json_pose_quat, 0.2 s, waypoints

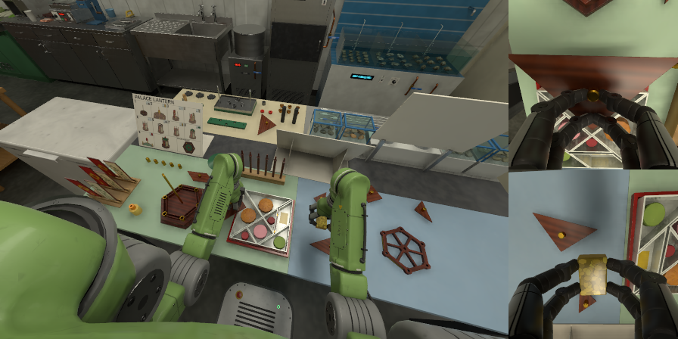R 422 -168 992, 1 0 -100, 1 100 0, 32, tips 18 -24 146, 18 24 146, -18 24 145, -18 -24 145. L 423 181 965, 0 -1 -100, 100 0 0, 9, tips 18 12 146, 18 -13 146, -18 -5 145, -18 5 145. Base. Camera 105 20 1653, 59 14 -79, 24 -97 0
{"right": {"position": [0.422, -0.168, 0.992], "rotation": [0.003, 0.004, 1.000, -0.002], "gripper": 0.032, "thumb": [0.018, -0.024, 0.146], "index": [0.018, 0.024, 0.146], "middle": [-0.018, 0.024, 0.145], "ring": [-0.018, -0.024, 0.145]}, "left": {"position": [0.423, 0.181, 0.965], "rotation": [0.003, 0.706, 0.708, -0.001], "gripper": 0.009, "thumb": [0.018, 0.012, 0.146], "index": [0.018, -0.013, 0.146], "middle": [-0.018, -0.005, 0.145], "ring": [-0.018, 0.005, 0.145]}, "base": [0.000, 0.000, 0.000]}

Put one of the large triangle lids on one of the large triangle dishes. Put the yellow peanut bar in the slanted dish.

{"right": {"rotation": [0.003, 0.004, 1.000, -0.001], "gripper": 0.016, "thumb": [0.018, -0.007, 0.140], "index": [0.019, -0.002, 0.136], "middle": [-0.017, -0.002, 0.135], "ring": [-0.017, 0.003, 0.134]}, "left": {"position": [0.423, 0.180, 0.966], "rotation": [0.002, 0.706, 0.708, 0.000], "gripper": 0.000, "thumb": [0.018, -0.019, 0.127], "index": [0.020, 0.029, 0.117], "middle": [-0.018, 0.034, 0.114], "ring": [-0.018, -0.034, 0.114]}, "base": [0.001, 0.013, 0.000]}
